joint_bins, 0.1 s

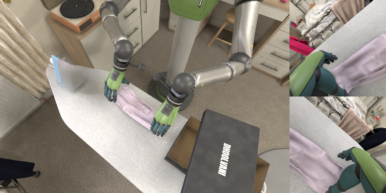R joints 63 22 -65 82 35 -82 58, 655 -83 942, -7 0 -100, 99 -10 -7, 96, tips 15 -12 123, 21 102 125, 5 106 126, -13 107 122, -28 104 102. L joints 52 23 -42 79 33 -77 27, 684 154 940, -5 0 -100, -99 11 5, 96, tips 15 12 123, 21 -106 124, 4 -106 125, -13 -107 121, -28 -105 102. Camera 900 217 1588, -39 -25 -89, -51 86 -2

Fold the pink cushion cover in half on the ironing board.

122 135 124 150 112 124 143 255 128 128 128 128 128 128 128 128 128 128 128 128 128 128 128 115 138 130 153 118 132 138 255 128 128 128 128 128 128 128 128 128 128 128 128 128 128 128
